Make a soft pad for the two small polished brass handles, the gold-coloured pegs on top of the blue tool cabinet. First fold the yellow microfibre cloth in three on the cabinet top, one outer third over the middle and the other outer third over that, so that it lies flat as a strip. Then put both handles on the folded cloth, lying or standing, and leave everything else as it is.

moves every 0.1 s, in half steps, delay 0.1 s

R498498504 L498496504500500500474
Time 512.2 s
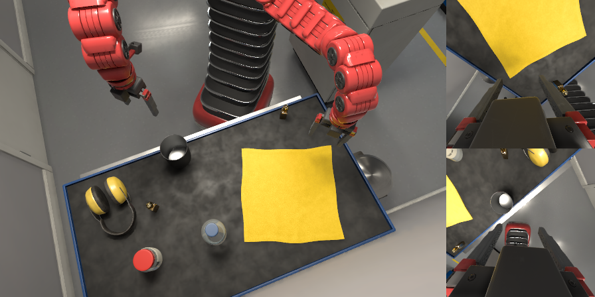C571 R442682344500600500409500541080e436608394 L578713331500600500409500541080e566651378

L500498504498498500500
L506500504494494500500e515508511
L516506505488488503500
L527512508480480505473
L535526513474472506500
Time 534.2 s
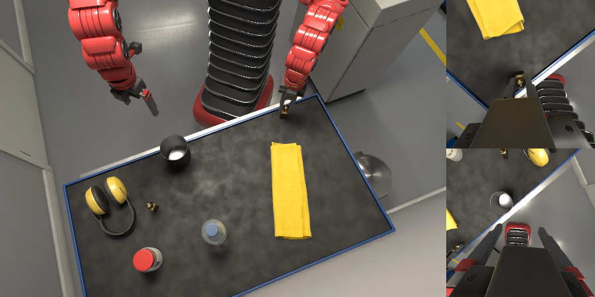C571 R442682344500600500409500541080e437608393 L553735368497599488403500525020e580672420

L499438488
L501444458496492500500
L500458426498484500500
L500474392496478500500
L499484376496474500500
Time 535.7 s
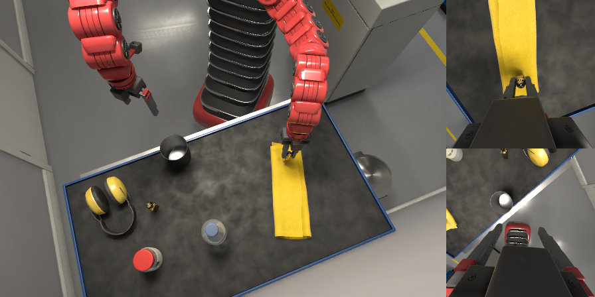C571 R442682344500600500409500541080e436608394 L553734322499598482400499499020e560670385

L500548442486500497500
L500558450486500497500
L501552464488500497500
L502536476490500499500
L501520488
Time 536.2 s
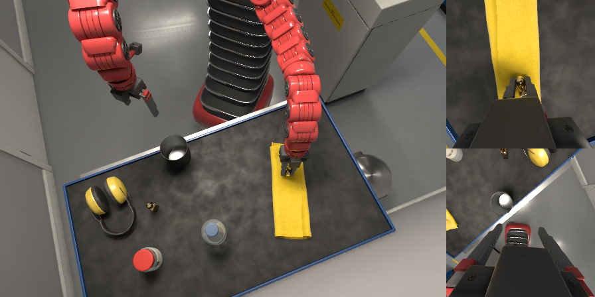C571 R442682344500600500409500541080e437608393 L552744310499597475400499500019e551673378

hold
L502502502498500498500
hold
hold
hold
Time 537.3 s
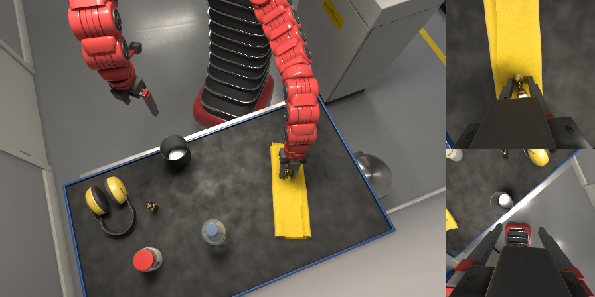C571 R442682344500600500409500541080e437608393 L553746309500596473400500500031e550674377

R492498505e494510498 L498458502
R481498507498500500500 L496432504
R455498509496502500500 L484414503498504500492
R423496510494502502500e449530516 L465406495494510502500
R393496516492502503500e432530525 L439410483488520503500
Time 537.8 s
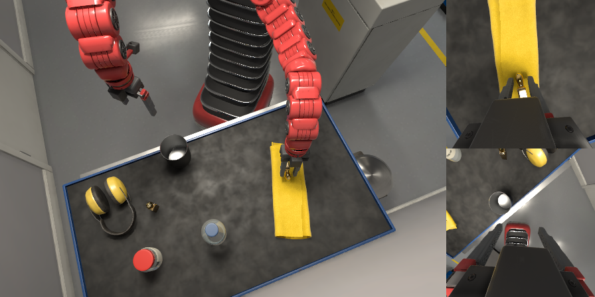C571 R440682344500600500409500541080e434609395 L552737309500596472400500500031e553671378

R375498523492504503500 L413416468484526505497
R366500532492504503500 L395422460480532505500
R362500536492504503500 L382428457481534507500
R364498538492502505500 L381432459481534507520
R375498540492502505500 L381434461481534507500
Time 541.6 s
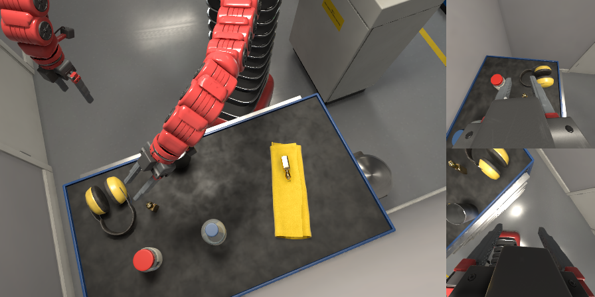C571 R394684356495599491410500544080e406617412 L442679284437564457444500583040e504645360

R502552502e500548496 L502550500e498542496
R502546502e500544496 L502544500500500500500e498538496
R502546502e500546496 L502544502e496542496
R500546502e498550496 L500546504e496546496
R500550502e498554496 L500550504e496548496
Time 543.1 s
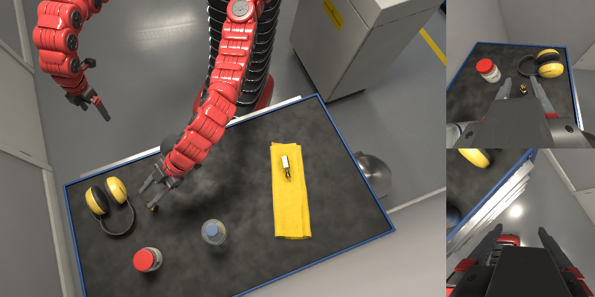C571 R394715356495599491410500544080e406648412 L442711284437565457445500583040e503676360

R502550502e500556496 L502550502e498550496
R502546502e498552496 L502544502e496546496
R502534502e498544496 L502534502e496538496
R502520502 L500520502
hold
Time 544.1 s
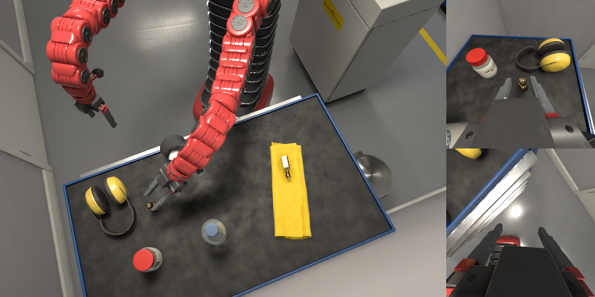C571 R394727356495599491410500544080e406660412 L442723284437564457445500583040e503688360

L479552492500500502500
L481552491
L487542493
L494526498
L498512502
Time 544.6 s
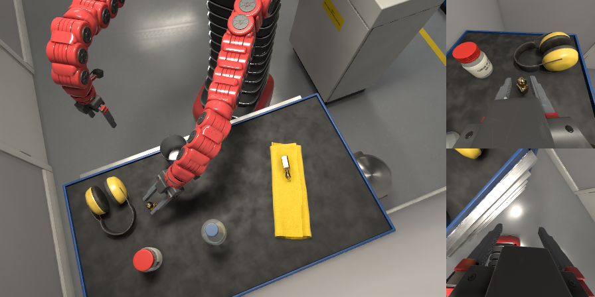C571 R394727356495599491410500544080e406660412 L438732282436564458445499583040e501689358

hold
L502500502500498498492
hold
L500498502500500500500
L500498504500500500492
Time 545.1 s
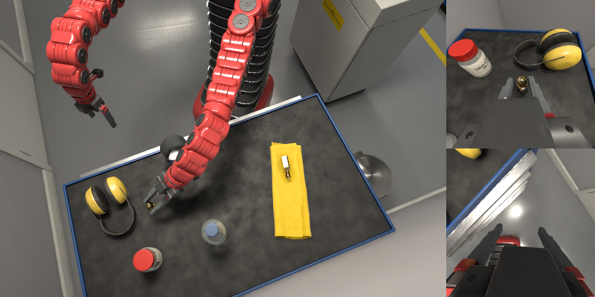C571 R394727356495599491410500544080e406660412 L438734282437565457444500583032e500689358

hold
L502496504500500500492
hold
L502496502500500502492
hold
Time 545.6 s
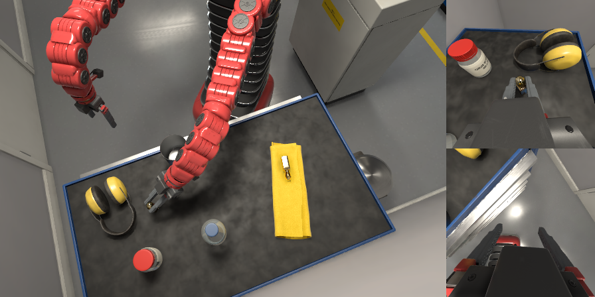C571 R394727356495599491410500544080e406660412 L438734282437565458444500583020e500689358

hold
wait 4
L500494502
hold
hold
hold
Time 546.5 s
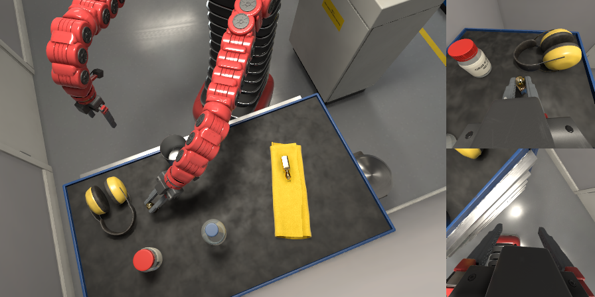C571 R394727356495599491410500544080e406660412 L438734282436564458444500583020e500689358

L502482504
L506466506
L513442511
L525428516
L554428522502492498500
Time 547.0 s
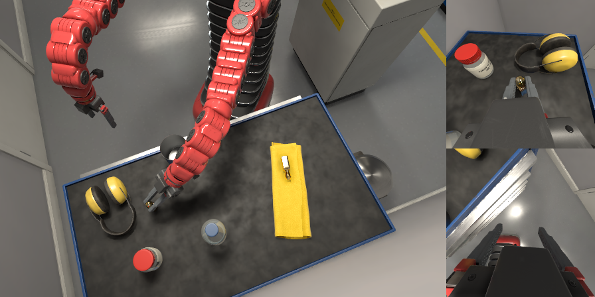C571 R394727356495599491410500544080e406660412 L439729282437565457444500583020e500688359

L588442525504484494500
L618464527507478491500
L636482526509474491500
L642492523511470491500
L644500521513466489500
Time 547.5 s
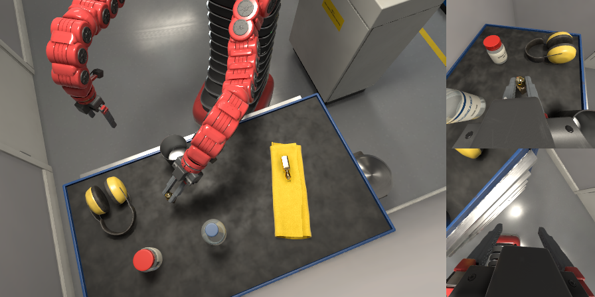C571 R394727356495599491410500544080e406660412 L459720287446569452433500575020e511692363

R502498502498500500500 L644500521515462489500
L648502521517460489500
L650496517517458489500
L653500513517458489500e561474511
L651500511515460491500
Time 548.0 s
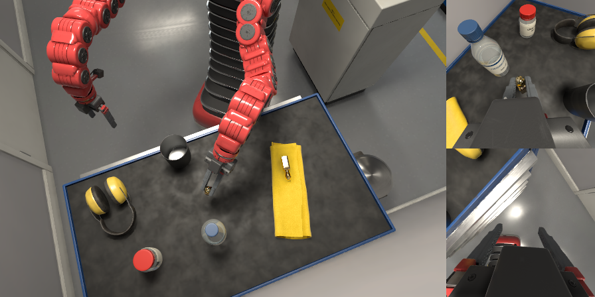C571 R394727356495599490410500544080e406661412 L489720291466578447416500554020e528693367

L651500511516460493500
R500498504 L649500507514462495500
R500496504 L648502501512462497500
L650506497510462497500
L650510495510462497500
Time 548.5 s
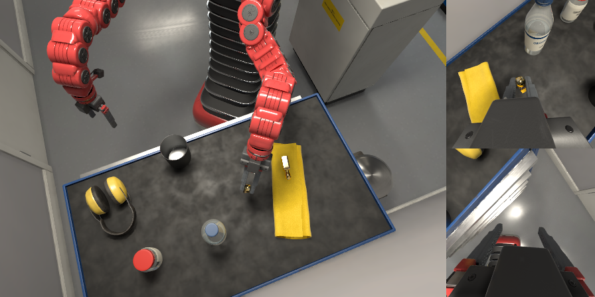C571 R394727356495599490410500544080e406661412 L520721292484584448404499529019e542689369

L650512499510462497500
L646514501510464497500e540494493
L622520501508470497500
L594532495504476498500
L557544486498486498500
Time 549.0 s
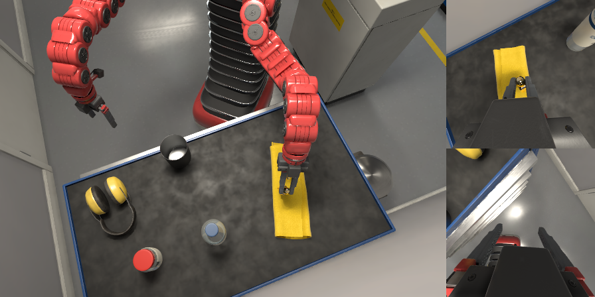C571 R394727356495599490410500544080e406660412 L549725291497588452400499504019e551687369

L528552474492492499500
R498498502 L507546457486498499500
L498542444482500499500
L495546440482500499500
L496560446484500499500
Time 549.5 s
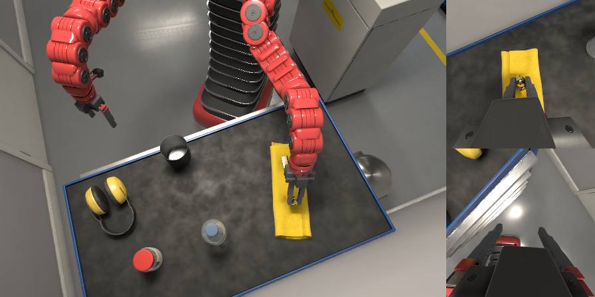C571 R394727356495599490410500544080e406660412 L554734283500584446400500499019e551692367

R502500500 L497564458488500499500
L500550472490500499500
L501524486
hold
hold
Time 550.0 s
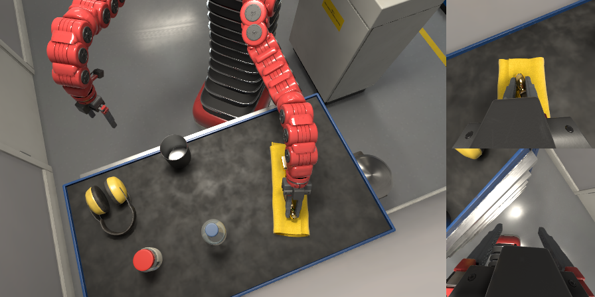C571 R394727356495599490410500544080e406660412 L554744275500580440400500499019e548698365

L500504500
hold
hold
L500496502500500500500
hold
hold
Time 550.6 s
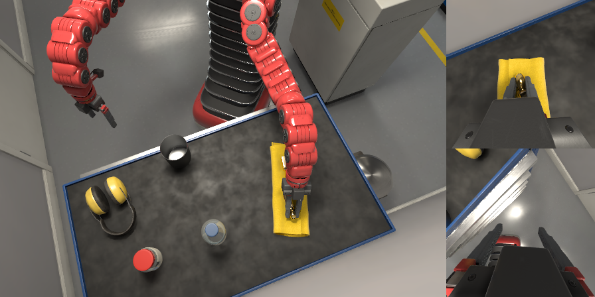C571 R394727356495599490410500544080e406660412 L554744275500580440400500499019e547698365

L500498502
L500496504
hold
hold
hold
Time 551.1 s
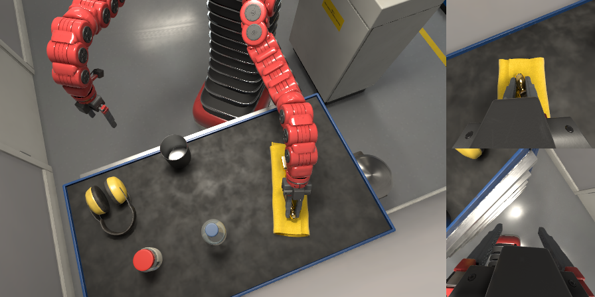C571 R394727356495599490410500544080e406660412 L554744275500580440400500499019e547698365

hold
L500498502500500500515
L500498502500500500512
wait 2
L500492500498500500500
L500484498
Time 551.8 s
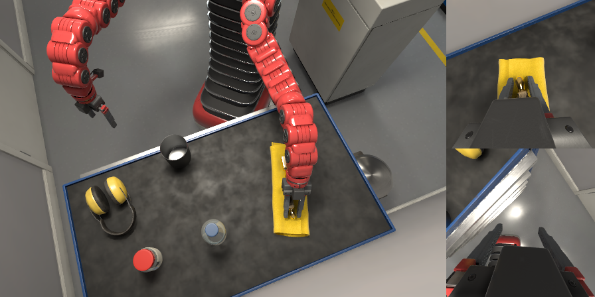C571 R394727356495599490410500544080e406660412 L554744275500580441400500499031e547698365

L500464500
L500438506
L501414516498500500519
L502400528
L503390544
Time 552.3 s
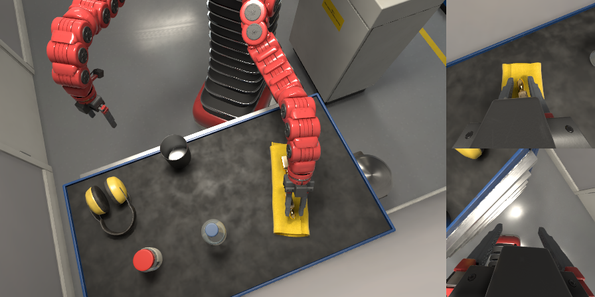C571 R394727356495599490410500544080e406660412 L554734276500580439400500499031e548694365

L505390564
L502390574
L500396578
L499414566e537456517
L498438550e529472506
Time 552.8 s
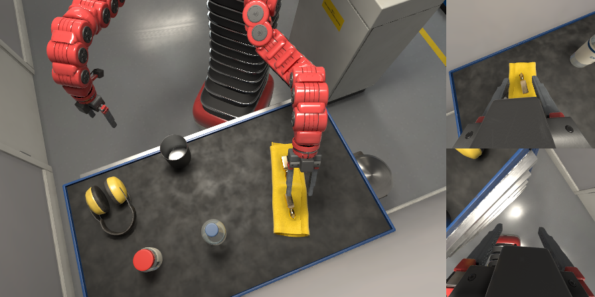C571 R394727356495599490410500544080e406660412 L554712289501579439400500499050e557685372

L498460530e512478497
L499478516e506490496
hold
L500496506502500500500
hold
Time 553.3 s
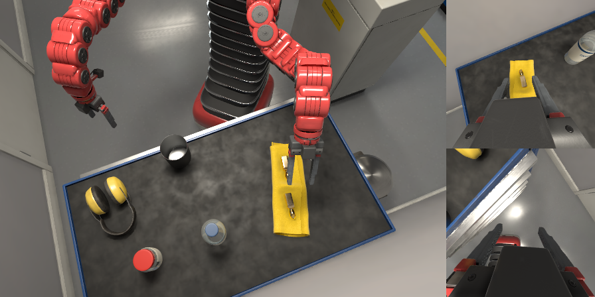C571 R394727356495599490410500544080e406660412 L554705294500579439400500499050e561681373

hold
hold
hold
hold
hold
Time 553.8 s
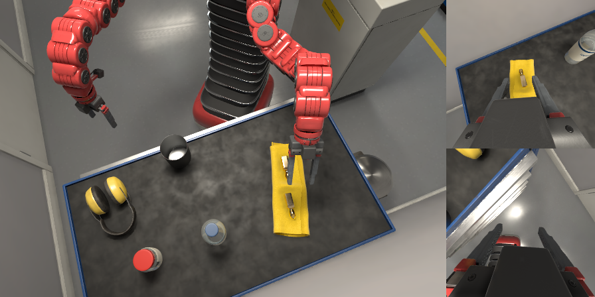C571 R394727356495599490410500544080e406660412 L554705294501580440400500499050e561681373

L500498502
hold
hold
hold
hold
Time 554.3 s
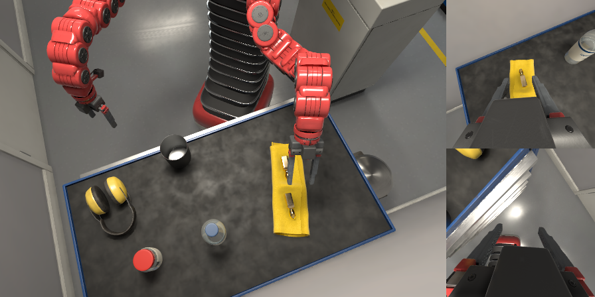C571 R394727356495599490410500544080e406660412 L554705294501580440400500499050e561681373

done
